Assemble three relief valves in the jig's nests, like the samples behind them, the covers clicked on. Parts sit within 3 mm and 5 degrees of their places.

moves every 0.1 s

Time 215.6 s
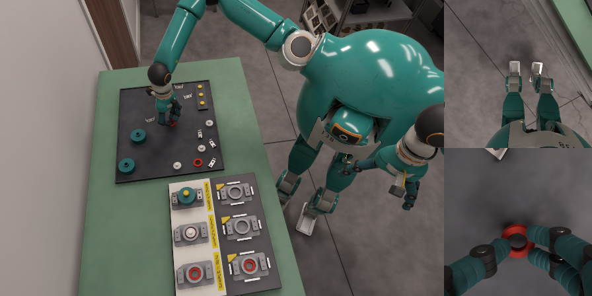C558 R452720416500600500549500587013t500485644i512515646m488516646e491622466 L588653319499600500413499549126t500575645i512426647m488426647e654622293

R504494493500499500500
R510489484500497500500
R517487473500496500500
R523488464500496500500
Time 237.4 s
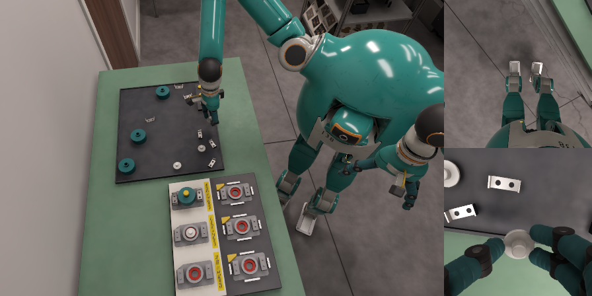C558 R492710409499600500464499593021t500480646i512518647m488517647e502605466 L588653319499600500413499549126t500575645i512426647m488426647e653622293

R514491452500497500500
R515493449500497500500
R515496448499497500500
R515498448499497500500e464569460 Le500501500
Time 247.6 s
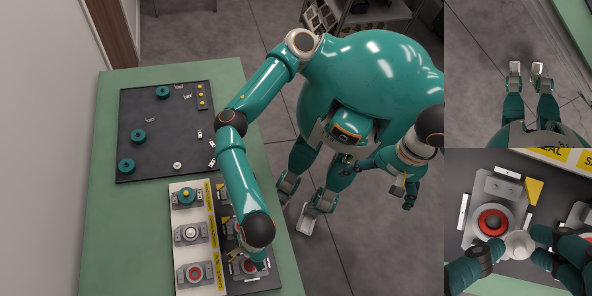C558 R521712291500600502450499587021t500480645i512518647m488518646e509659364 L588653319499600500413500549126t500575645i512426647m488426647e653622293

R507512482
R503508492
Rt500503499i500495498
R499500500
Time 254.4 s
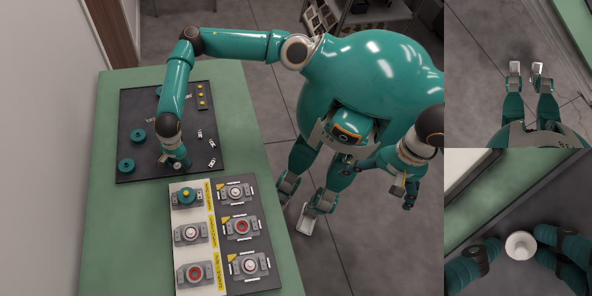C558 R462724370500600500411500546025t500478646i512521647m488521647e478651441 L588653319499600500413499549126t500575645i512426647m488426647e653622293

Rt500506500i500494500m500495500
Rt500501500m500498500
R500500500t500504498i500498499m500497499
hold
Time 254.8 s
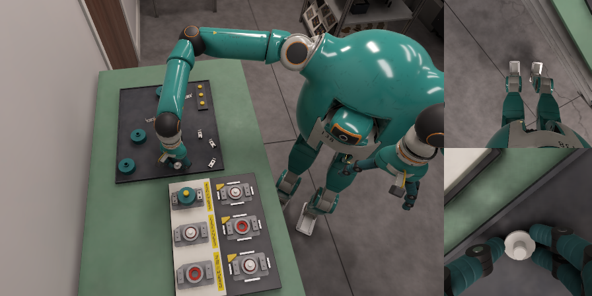C558 R462724370500600500411500546021t500480646i512518647m488519647e478651442 L588653319499600500413499549126t500575645i512426647m488426647e653622293

R500497500t500505498m500498499
R500492500t500504499i500498499
R500487500i500497499
R500485500
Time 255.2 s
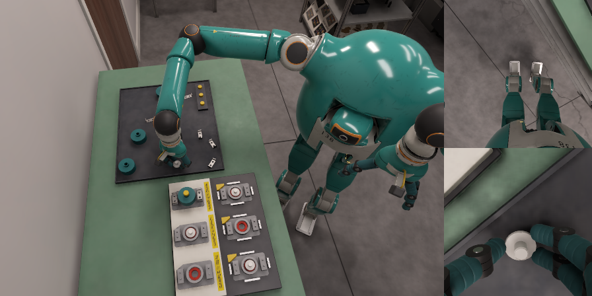C558 R462721370500600500411500546021t500481645i512519647m488519647e478649442 L588653319499600500413499549126t500575645i512426647m488426647e653622293

R500484500
R500485500
R500491500
R500497500
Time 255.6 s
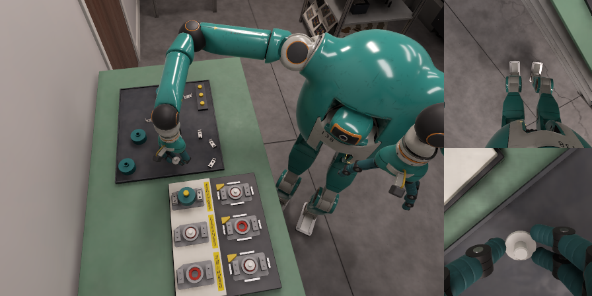C558 R462715370500600500411500546021t500481646i512519647m488519647e478647443 L588653319499600500413499549126t500575645i512426647m488426647e653622293

hold
hold
R506493493500503500500
R514485486500505500500
R523484476500507500500
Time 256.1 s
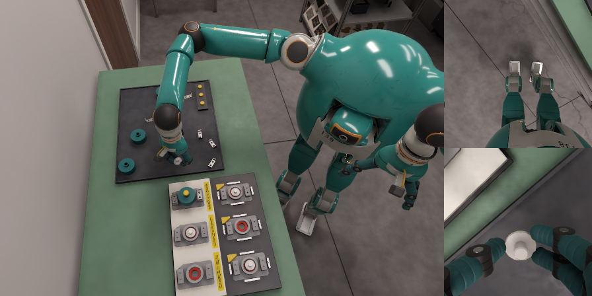C558 R465712367500600500413500549021t500481646i512519647m488519647e478647441 L588653319499600500413499549126t500575645i512426647m488426647e653622293

R531487467500509500500
R535491462501511500500
R537493461501511500500
R537496460500511500500
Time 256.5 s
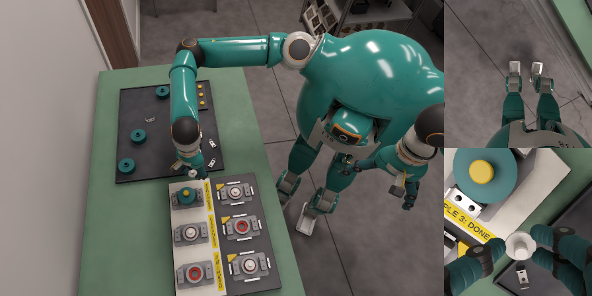C558 R480707351500600501422500562021t500481646i512519647m488519647e477652426 L588653319499600500413500549126t500575645i512426647m488426647e653622293

R537498460499511500500
R537500461499511500500
R537502461500511500500
R537505461500510500500
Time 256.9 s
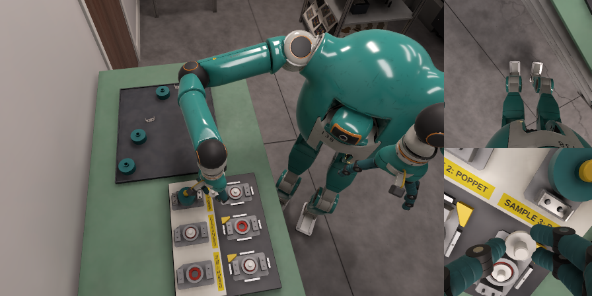C558 R497707334501600500433500574021t500481646i512519647m488519647e480658406 L588653319499600500413500549126t500575645i512426647m488426647e653622293

R537506462500510500500
R535509463499511501500
R531512467499511501500
R523515476500508500500
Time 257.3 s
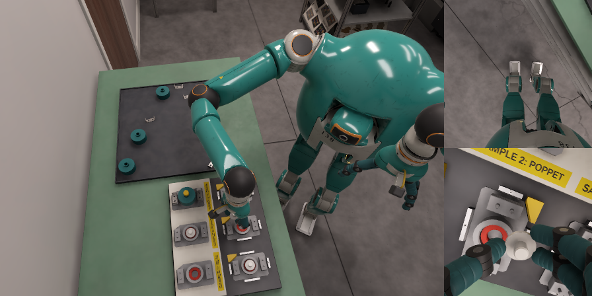C558 R513711318500600500446500584021t500481646i512519647m488519647e488662388 L588653319499600500413500549126t500575645i512426647m488426647e653622293

R513514486500505500500
R506508494499503500500
hold
R500501500
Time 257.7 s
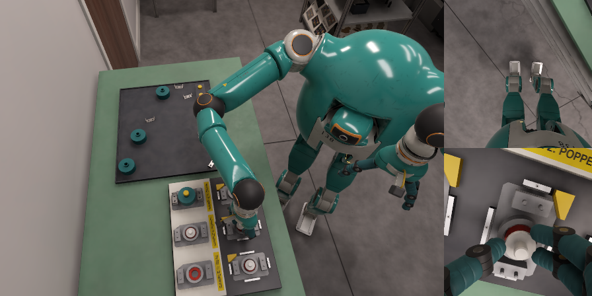C558 R516715314500600500451500587021t500481646i512519647m488519647e491664384 L588653319499600500413499549126t500575645i512426647m488426647e653622293

hold
hold
R502501501
R504503502
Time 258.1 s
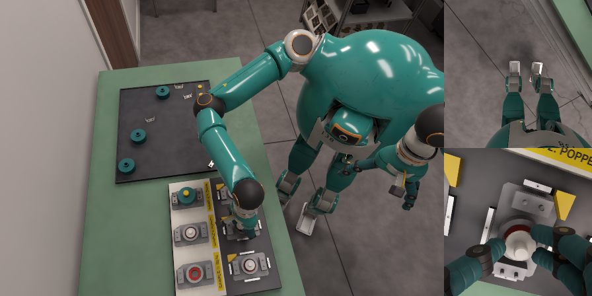C558 R517715314500600500451500587021t500481646i512519647m488519647e491664384 L588653319499600500413499549126t500575645i512426647m488426647e653622293

R503505502
R501506500
R500504500
R500502500
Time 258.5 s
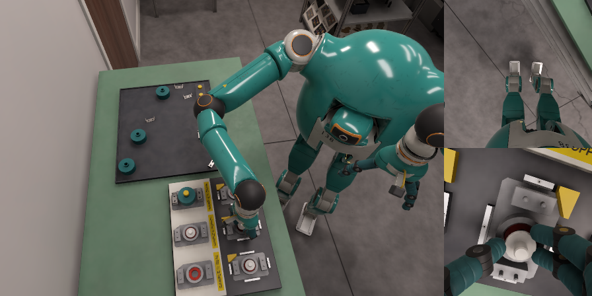C558 R517718315500600500450500587021t500481646i512519647m488519647e491666384 L588653319499600500413499549126t500575645i512426647m488426647e653622293

hold
hold
R500501500t500501499i500499499m500498499
Rt500500499i500499500m500499500
Rt500499500i500502500m500502500
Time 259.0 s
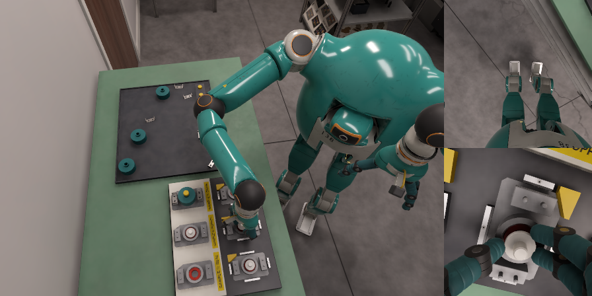C558 R517718315500600500450500587022t500480645i512519647m488519647e491666385 L588653319499600500413499549126t500575645i512426647m488426647e653622293

R500499500t500497500i500503500m500503500
R500494500t500496500i500505500m500505500
R500488500t500496500m500504500
R500483500t500497500
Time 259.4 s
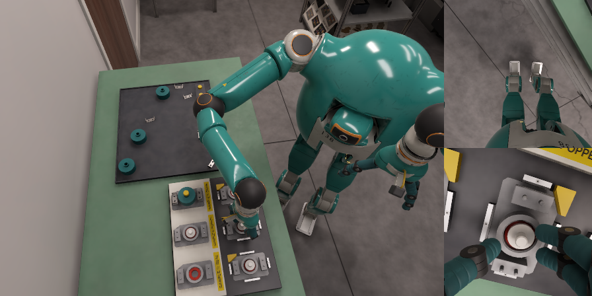C558 R517714315500600500451500587031t500476645i512523647m488524647e491665384 L588653319499600500413499549126t500575645i512426647m488426647e653622293

R500483500m500501500
R500489500
hold
hold
hold
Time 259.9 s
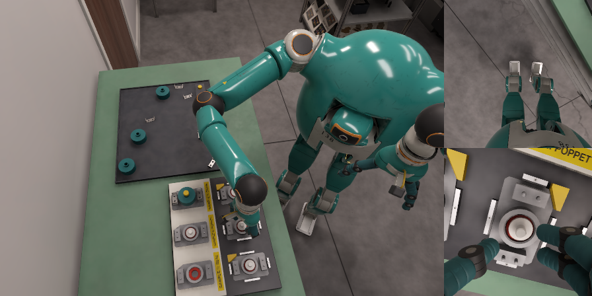C558 R517711315500600500451500587032t500475645i512524647m488524647e491662384 L588653319499600500413499549126t500575645i512426647m488426647e653622293

R496497509500504500500t500495500i500505500m500505500
R491493520500508500500
R487493530500512500500e483489529
R484495538500516500500e481487537
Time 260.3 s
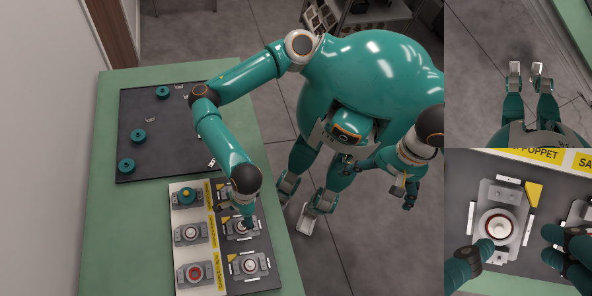C558 R514708322500600500461500592041t500470645i512528647m488529647e486660391 L588653319499600500413499549126t500575645i512426647m488426647e653622293

R483496542500518500500
R483497543500518500500
R482497543501518500500
R482498543501518499500
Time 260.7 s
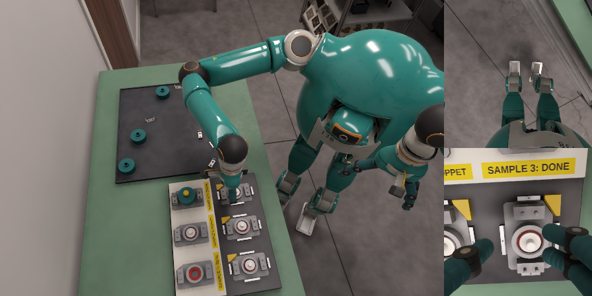C558 R506707341500600500487500599042t500470645i512529647m488529647e479656411 L588653319499600500413499549126t500575645i512426647m488426647e653622293

R482498543500518499500
R483498543500518500500
R483499544501518500500
R482500543501517500500
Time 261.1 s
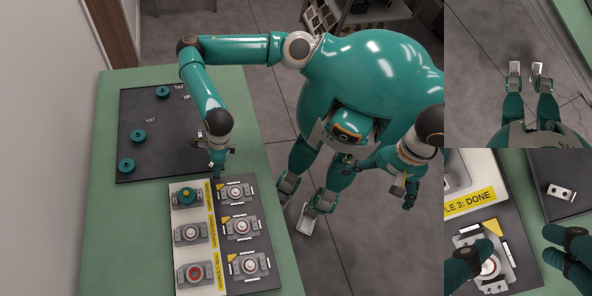C558 R498706361500600500515500599042t500470645i512529647m488529647e477649432 L588653319499600500413499549126t500575645i512426647m488426647e653622293

R482499543500517500500
R483499543500518500500
R483500544500518500500
R483500543500518500500
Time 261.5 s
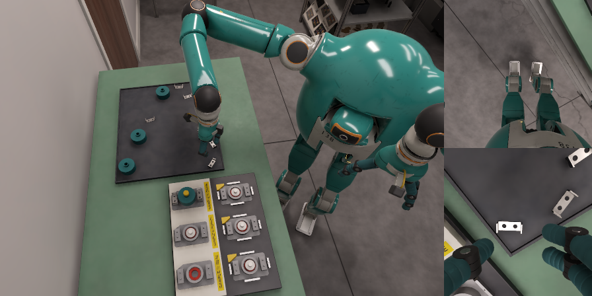C558 R490706380500600500542500591042t500470645i512529647m488529647e482633453 L588653319499600500413499549126t500575645i512426647m488426647e653622293

R482500543500518500500
R482501543500518499500
R483501543500518499500e529461518
R483501543500518500500
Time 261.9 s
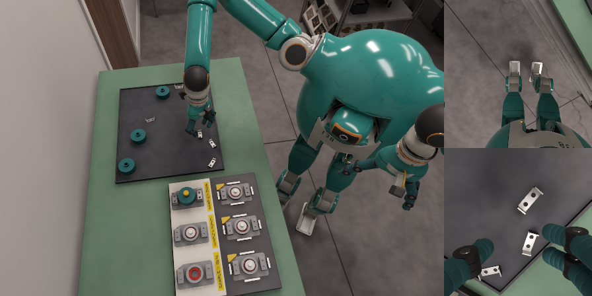C558 R482706399500600499565500576042t500470645i512529647m488529647e495612464 L588653319499600500413499549126t500575645i512426647m488426647e653622293

R483501543500518500500
R482502544501518500500
R482502543501517500500
R483502543500517500500
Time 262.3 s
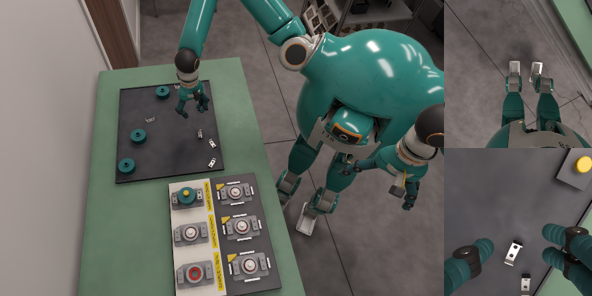C558 R474707418500600500584500555042t500470645i512529647m488529647e505602468 L588653319499600500413499549126t500575645i512426647m488426647e653622293

R483503543500518500500
R482503543500518500500
R482504543500518500500
R483505542500518500500
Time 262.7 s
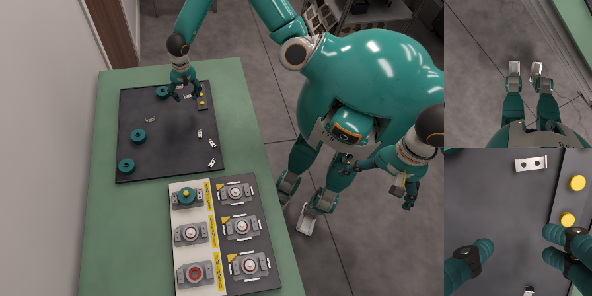C558 R466708437500600499595500530042t500470645i512529647m488529647e510599471 L588653319499600500413499549126t500575645i512426647m488426647e654622293

R483506542500518500500
R483506541500518500500
R484508539501518500500
R486509535501517500500
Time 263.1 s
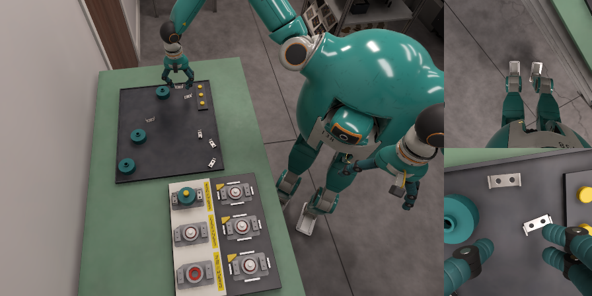C558 R458711456500600499600500502042t500470645i512529647m488529647e510601472 L588653319499600500413499549126t500575645i512426647m488426647e654622293

R490510526500513500500
R493510517500509500500
R496506508
hold
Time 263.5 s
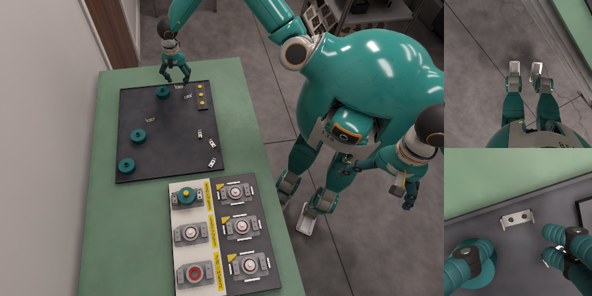C558 R455715464500600499599500488042t500470645i512529647m488529647e507604472 L588653319499600500413499549126t500575645i512426647m488426647e654622293

hold
R500500500500501500500
hold
R500500500
R500500500
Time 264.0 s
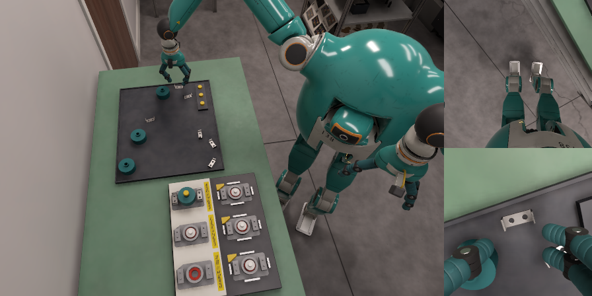C558 R455715464500600499599500487042t500470645i512529647m488529647e507604472 L588653319499600500413499549126t500575645i512426647m488426647e653622293

R501504502
R501510504501500500500
R501517502
R500521501
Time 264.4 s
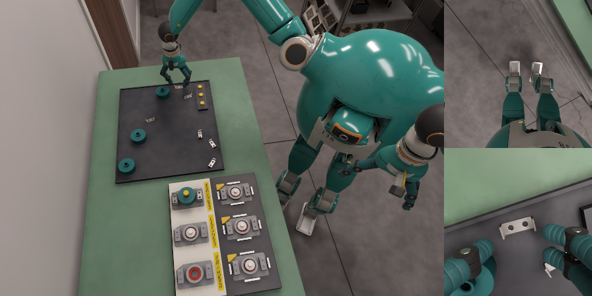C558 R455719465500600500599500487042t500470645i512529647m488529647e505605472 L588653319499600500413499549126t500575645i512426647m488426647e653622293

R500516500
R500508500
hold
R500501500
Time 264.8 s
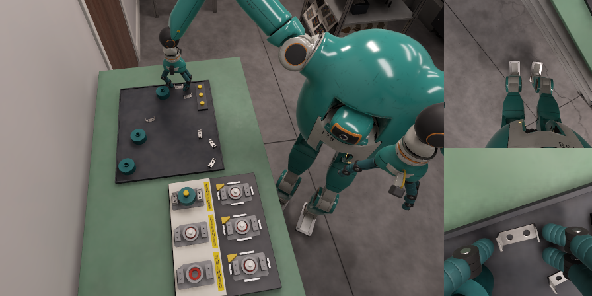C558 R455724465500600500599500487042t500470645i512529647m488529647e503608471 L588653319499600500413499549126t500575645i512426647m488426647e653622293

hold
hold
Rt500504500i500495500m500495500
Rt500505500i500494500m500494500
Rt500505500
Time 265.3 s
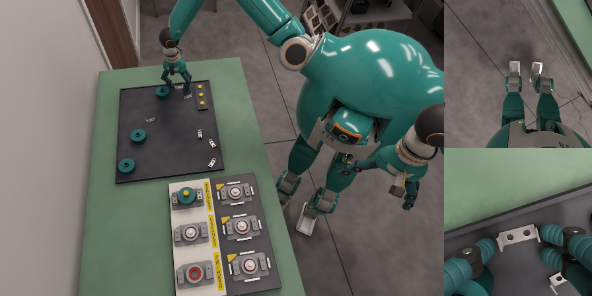C558 R455724465500600500599500487036t500473645i512526647m488526647e503608471 L588653319499600500413499549126t500575645i512426647m488426647e653622293

Rt500505500i500494500m500494500
Rt500501500i500499500m500499500
Rt500502499i500498499m500499499
hold
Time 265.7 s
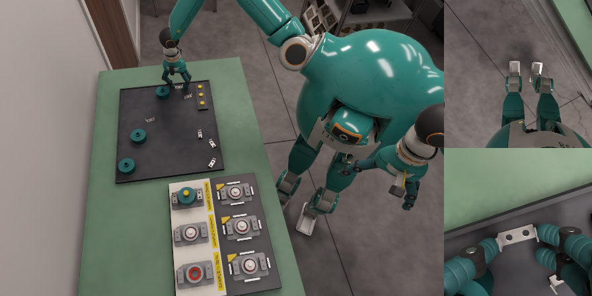C558 R455724465500600500599500487032t500475646i512524647m488522647e503608471 L588653319499600500413499549126t500575645i512426647m488426647e653622293

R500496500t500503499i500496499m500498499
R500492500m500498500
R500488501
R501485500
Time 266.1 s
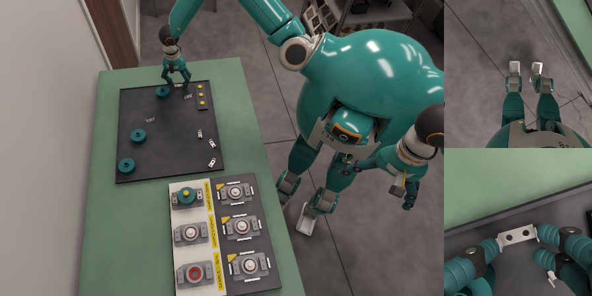C558 R455721466500600500599500487030t500475645i512524647m488521646e504606471 L588653319499600500413499549126t500575645i512426647m488426647e653622293

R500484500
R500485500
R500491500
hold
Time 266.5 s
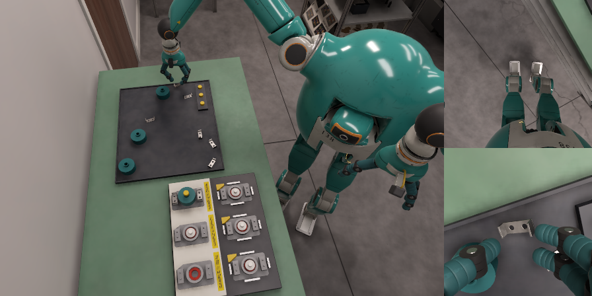C558 R455715465500600500599500487027t500477645i512522647m488520646e507603472 L588653319499600500413499549126t500575645i512426647m488426647e653622293

hold
Rt500502500i500499500
Rt500499500i500501500
R502499500500499500500t500497500i500503500m500503500
R504499500499498500500t500494501i500506501m500506501
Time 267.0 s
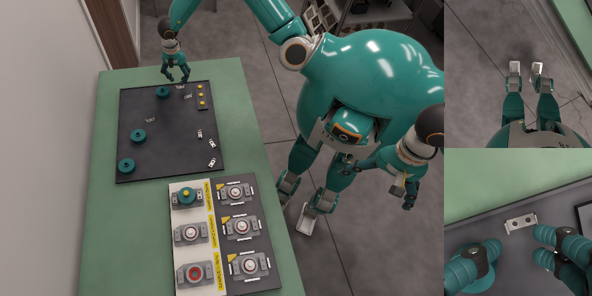C558 R455715465500600500599500487027t500477645i512521646m488521646e507603472 L588653319499600500413499549126t500575645i512426647m488426647e653622293

Rt500493500i500508500m500508500
R501500500t500495500
Rt500497500m500504500
hold
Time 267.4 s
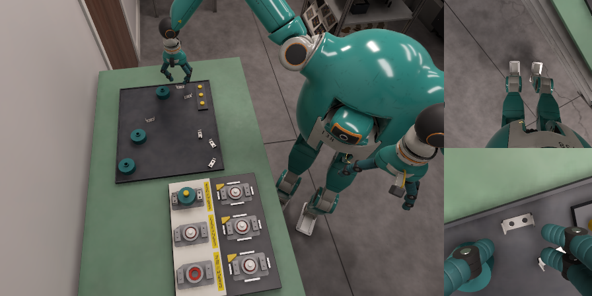C558 R456715465500600500599500489041t500470645i512529646m488528646e508603472 L588653319499600500413499549126t500575645i512426647m488426647e653622293

R501502500
R501509500
R500516500501500500500
R500519500
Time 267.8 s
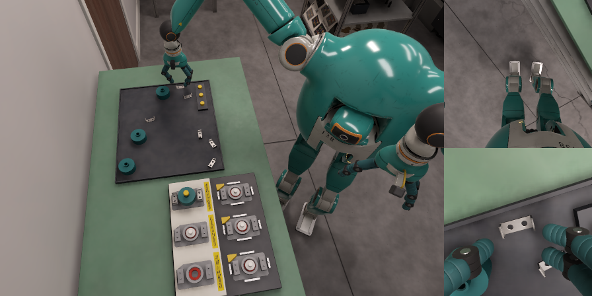C558 R456718465500600500599500489042t500470645i512529646m488529647e506604472 L588653319499600500413499549126t500575645i512426647m488426647e653622293

R500517500
R500512500
R500506500
R500502500
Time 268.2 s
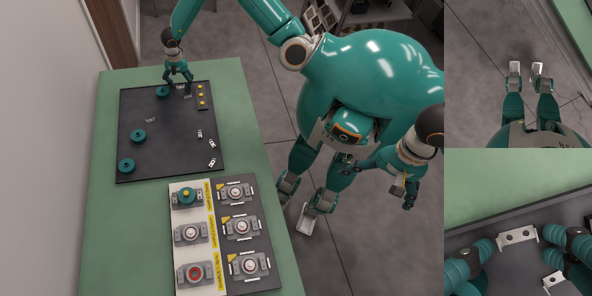C558 R456724465500600500599500489042t500470645i512529646m488529647e503607471 L588653319499600500413499549126t500575645i512426647m488426647e653622293

hold
hold
Rt500504500i500495500m500495500
Rt500509500i500490500
R499500499t500504500i500495500m500495500
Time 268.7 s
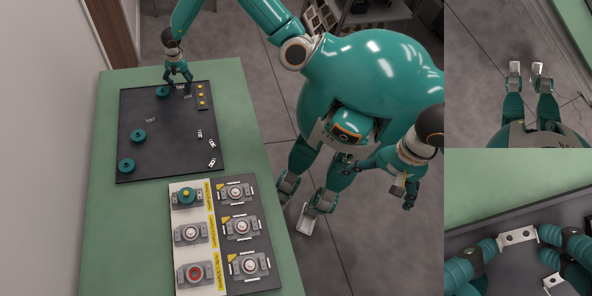C558 R456724465500600500599500489033t500475645i512524647m488525647e503607471 L588653319499600500413499549126t500575645i512426647m488426647e653622293

Rt500504500i500495500m500495500
Rt500501500i500499500m500499500
Rt500503499i500498499
hold
Ri500497499m500499499
Rt500502500
hold
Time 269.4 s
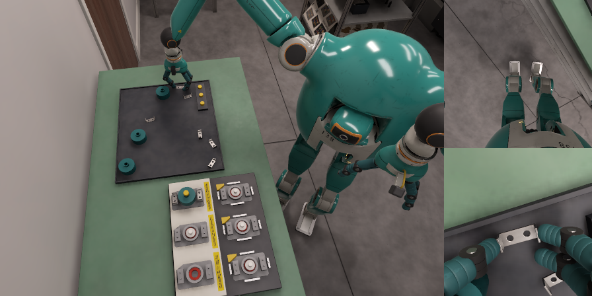C558 R456724465500600500599500489031t500476645i512525647m488522646e503607471 L588653319499600500413499549126t500575645i512426647m488426647e653622293

hold
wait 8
R500496500
R500492500
R501488500e509495505
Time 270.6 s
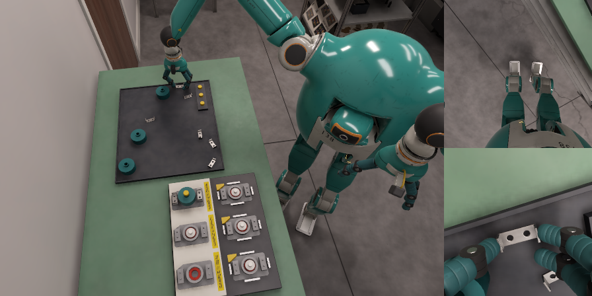C558 R456722465500600500599500489030t500476646i512525647m488522646e504606471 L588653319499600500413499549126t500575645i512426647m488426647e653622293

R501485500e510493505
R500484500
R500485501
R500492500
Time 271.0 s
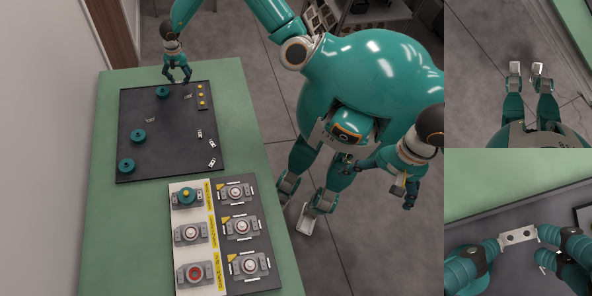C558 R456715465500600500599500489030t500476646i512525647m488522646e508603473 L588653319499600500413499549126t500575645i512426647m488426647e654622293

hold
hold
hold
R503494492500497500500
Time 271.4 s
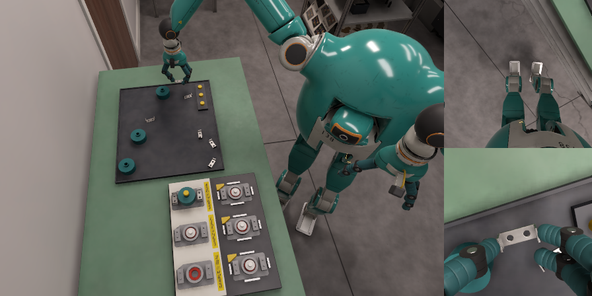C558 R456715465500600500599500489030t500476646i512525647m488522646e508603473 L588653319499600500413499549126t500575645i512426647m488426647e653622293

R507488481500492500500
R512487470500488501500
R516489460500485500500
R517491454500482500500
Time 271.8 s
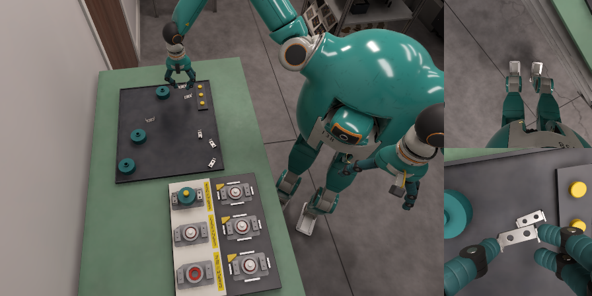C558 R462709450500600500600500509030t500476646i512525647m488522646e511599471 L588653319499600500413499549126t500575645i512426647m488426647e653622293

R518493453500482500500
R518495452500482500500e497500495
R518496452500482500500
R518497452500482500500
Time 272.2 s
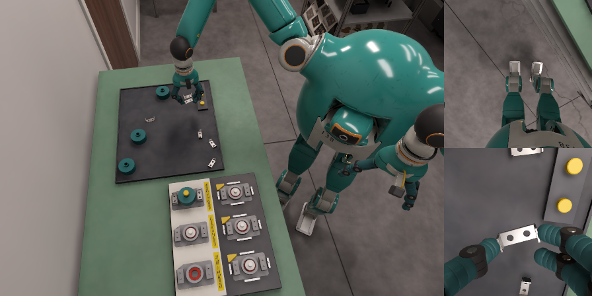C558 R470707428499600500593501537030t500476646i512525647m488522646e510598468 L588653319499600500413500549126t500575645i512426647m488426647e653622293

R518497452500483500500
R518498452499483500500
R518499451499482499500
R517500452500482499500
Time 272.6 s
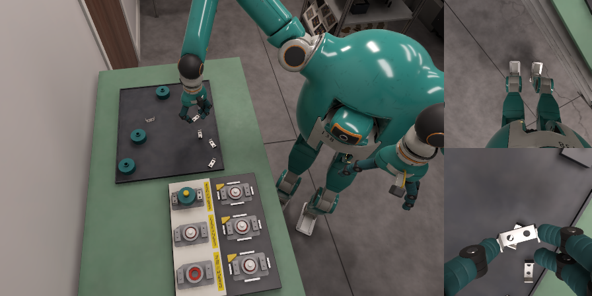C558 R479706407500600500580500560030t500476646i512525647m488522646e502603464 L588653319499600500413499549126t500575645i512426647m488426647e653622293

R517500452500483500500
R518500452500483500500
R518501451499482500500
R517502451499482500500e465568475
